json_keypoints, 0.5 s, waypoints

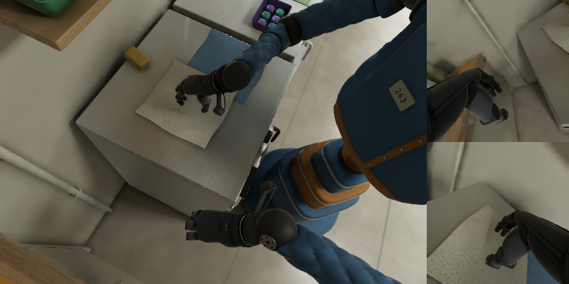R 554 -296 916, 1 -1 -100, 73 -69 1, 57, tips 17 10 124, 27 84 125, 6 84 125, -16 84 121. L 623 66 954, 0 0 -100, -91 41 0, 40, tips 17 -18 124, 26 -74 125, 6 -75 125, -15 -75 121. Camera 694 107 1618, -21 -34 -92, -94 32 9
{"right": {"points": [553.1, -295.0, 1036.0, 525.8, -269.7, 915.6, 581.7, -322.6, 916.4], "thumb": [17.0, 10.1, 124.0], "index": [26.9, 83.5, 124.7], "middle": [5.6, 83.7, 124.7], "ring": [-15.9, 83.6, 121.2]}, "left": {"points": [623.4, 65.9, 1073.8, 596.0, 78.2, 953.9, 650.4, 54.0, 953.8], "thumb": [17.1, -18.4, 123.6], "index": [26.0, -74.3, 124.9], "middle": [5.6, -74.8, 124.6], "ring": [-15.1, -75.2, 121.1]}}

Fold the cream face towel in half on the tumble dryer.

{"right": {"points": [558.9, -291.3, 1031.6, 533.4, -265.2, 911.0, 587.0, -320.0, 912.2], "thumb": [17.1, 10.3, 124.0], "index": [26.8, 83.4, 124.7], "ring": [-15.4, 83.5, 121.2]}, "left": {"points": [623.8, 68.4, 1066.9, 596.3, 81.1, 947.0, 650.3, 55.9, 946.8], "thumb": [17.1, -18.6, 123.6], "index": [26.1, -74.5, 124.9], "middle": [5.6, -74.7, 124.6], "ring": [-15.3, -74.8, 121.1]}}
